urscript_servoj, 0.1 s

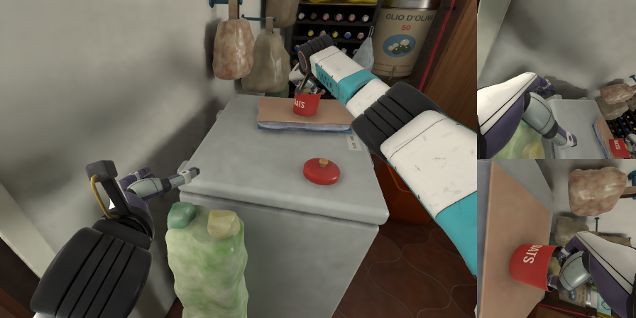R joints 83 38 -46 33 31 -49 -29, 762 -587 106, 11 -68 -72, 99 15 0, 8, tips 15 26 122, 15 66 123, 7 33 70, -8 29 64, -17 30 57. L joints 31 12 -46 135 -12 -83 135, 494 -62 127, 57 -80 -17, -73 -59 34, 93, tips 15 10 122, 21 -103 119, 4 -105 123, -13 -106 119, -28 -101 98. Torso joints 312. Camera 148 -37 394, 73 -34 -59, -43 -90 0
servoj([1.4572, 0.6658, -0.8075, 0.5740, 0.5386, -0.8497, -0.5050]) # right
rq_move(233) # right
set_thumb([0.015, 0.026, 0.122]) # right
set_index([0.015, 0.066, 0.123]) # right
set_middle([0.007, 0.033, 0.070]) # right
set_ring([-0.008, 0.029, 0.064]) # right
set_little([-0.017, 0.030, 0.057]) # right
servoj([0.5338, 0.2056, -0.8112, 2.3569, -0.2115, -1.4483, 2.3477]) # left
rq_move(0) # left
set_thumb([0.015, 0.010, 0.122]) # left
set_index([0.021, -0.103, 0.119]) # left
set_middle([0.004, -0.105, 0.123]) # left
set_ring([-0.013, -0.106, 0.119]) # left
set_little([-0.028, -0.101, 0.098]) # left
set_torso([0.312])

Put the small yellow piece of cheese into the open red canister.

servoj([1.4575, 0.6656, -0.8074, 0.5746, 0.5385, -0.8507, -0.5051]) # right
rq_move(255) # right
set_thumb([0.015, 0.030, 0.121]) # right
set_index([0.015, 0.062, 0.122]) # right
set_ring([-0.008, 0.029, 0.063]) # right
set_little([-0.016, 0.031, 0.058]) # right
